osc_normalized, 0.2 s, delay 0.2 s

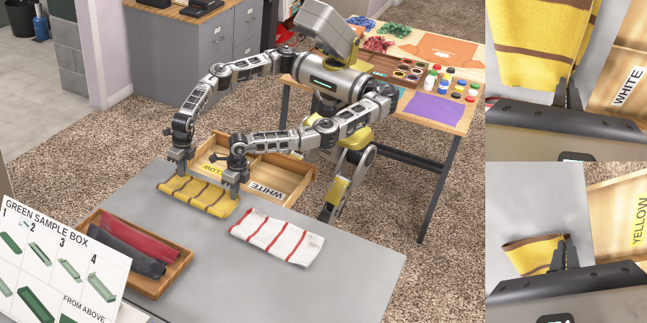R 613 -231 835, 4 1 -100, -98 -18 -4, 4. L 575 -10 835, 4 1 -100, -98 -17 -4, 4. Base. Camera 1580 835 1952, -62 -51 -59, -66 75 5

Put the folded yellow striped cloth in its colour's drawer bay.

[0.003, -0.004, 0.112, 0.010, -0.027, 0.001, 0.89, 0.007, 0.004, 0.110, 0.010, -0.031, -0.001, 0.88, 0.000, 0.000, 0.000]
